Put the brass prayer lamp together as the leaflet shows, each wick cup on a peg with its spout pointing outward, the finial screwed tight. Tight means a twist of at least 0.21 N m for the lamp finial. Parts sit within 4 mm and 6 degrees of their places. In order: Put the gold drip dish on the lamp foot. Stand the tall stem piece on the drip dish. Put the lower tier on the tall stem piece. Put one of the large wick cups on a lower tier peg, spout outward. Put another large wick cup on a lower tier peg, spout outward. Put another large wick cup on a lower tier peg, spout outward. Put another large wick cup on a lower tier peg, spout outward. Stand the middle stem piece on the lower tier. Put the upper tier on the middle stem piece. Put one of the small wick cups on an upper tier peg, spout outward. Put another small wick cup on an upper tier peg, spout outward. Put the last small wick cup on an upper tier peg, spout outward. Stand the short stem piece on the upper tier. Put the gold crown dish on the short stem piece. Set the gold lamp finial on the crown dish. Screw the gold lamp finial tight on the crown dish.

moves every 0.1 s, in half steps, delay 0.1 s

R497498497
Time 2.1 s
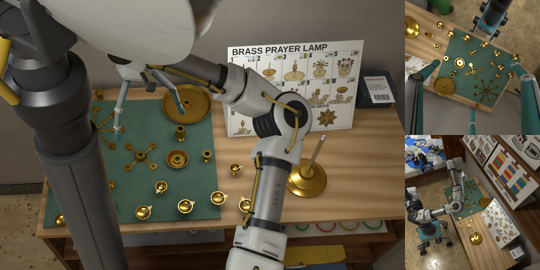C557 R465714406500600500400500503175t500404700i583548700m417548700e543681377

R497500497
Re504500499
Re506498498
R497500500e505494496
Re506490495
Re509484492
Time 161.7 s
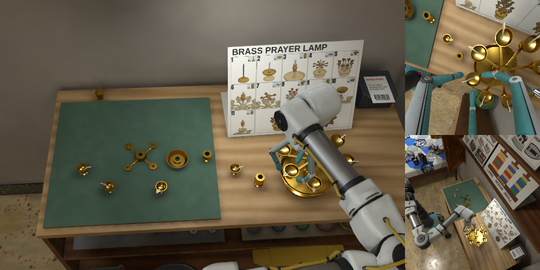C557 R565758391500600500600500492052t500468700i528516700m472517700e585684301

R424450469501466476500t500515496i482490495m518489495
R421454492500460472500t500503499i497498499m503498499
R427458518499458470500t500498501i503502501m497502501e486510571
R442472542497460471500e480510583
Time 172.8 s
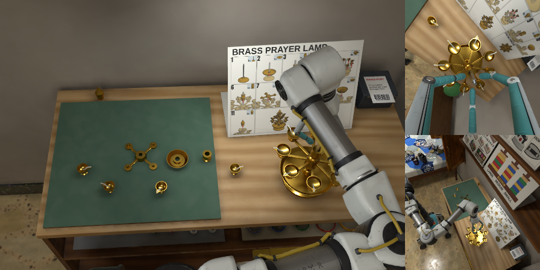C557 R581734405524597505592475531040t500474699i522513699m477513699e583684313

R425426478498494501500
R406468473495488504500
R389508471492480506500e499496508
R377536476491474508500
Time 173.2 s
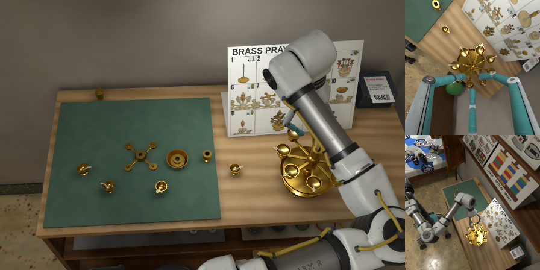C557 R568726401523597505590477536040t500474699i522513699m477513699e582683315

R372552485491470508500t500494500i506503500m495503500
R370558495492468509500t500492500i507504500m493504500
R367562505490466510500
R367562510492466512500
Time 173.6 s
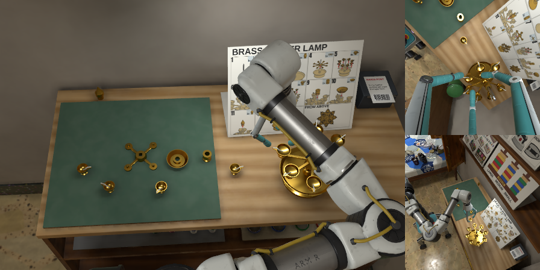C557 R550734400519598504585482550052t500467699i528516699m472516700e581683318

R366562516493466511500
R367562518493466511500e470522561
R368562522493466511500e465522565
R371562525493466511500e459522570
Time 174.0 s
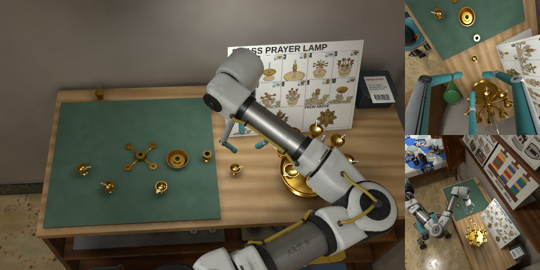C557 R529744402513599502575489565055t500466699i529517699m470517699e576687328

R371562528496466511500
R370562531496466511500
R369560529498466510500
R370560531499466511500
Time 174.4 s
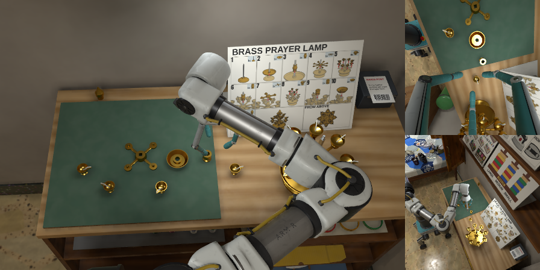C557 R508754407507600501562495579055t500466699i529517699m470517699e569691340

R370562531499468511500
R372562529499470511500e432538563
R369562529499478508500e425538563
R369562529499484506500e418534564
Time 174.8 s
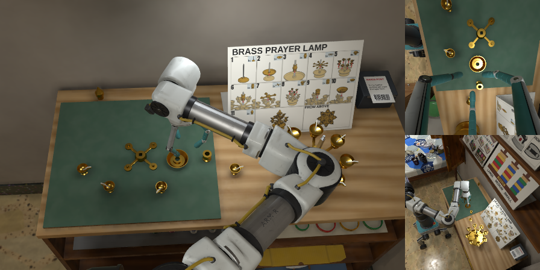C557 R488764412501600500547499588055t500466699i529517699m470517699e558697352

R371562528
R375560527
R388556524
R410550519
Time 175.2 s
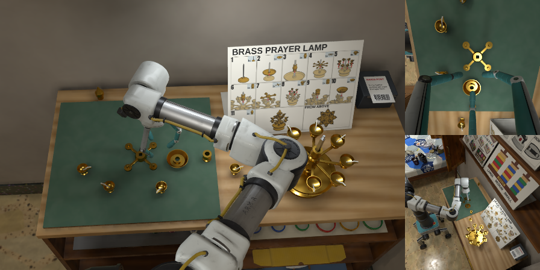C557 R468774417500600499543501590055t500466699i529517699m470517699e544702362

R438542512
R461532506
R478524502
R490516500
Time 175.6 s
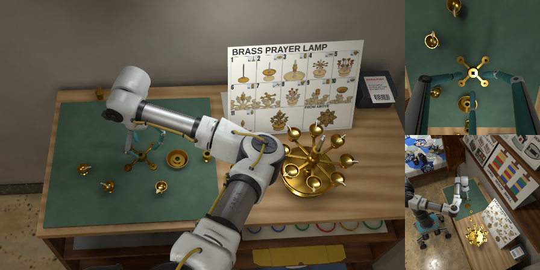C557 R458781419500600500543500590055t500466699i529517699m470517699e534707367

R496510498
R499504498
hold
hold
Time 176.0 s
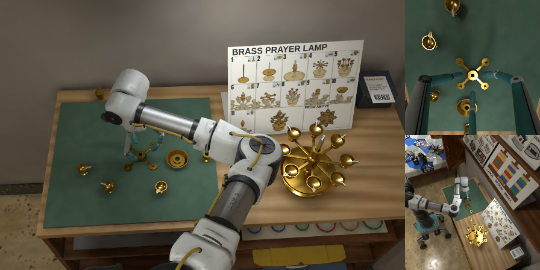C557 R457783419500600500543500590055t500466699i529517699m470517699e533709367

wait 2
R499510498
R499522498
R499536498
R497542497502500499500t500502500i498499500m502499500
R497538497t500504500i496498500m504497500
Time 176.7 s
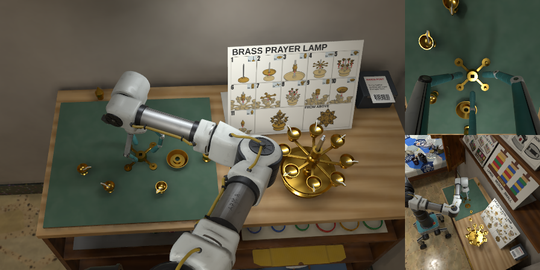C557 R457786419499600500543500590055t500466699i529517699m470517699e533710367

R499528498t500504500
Rt500504500i496498500m504497500
Rt500504500i497498500m504498500
R497500497t500504500i497498500m504498500
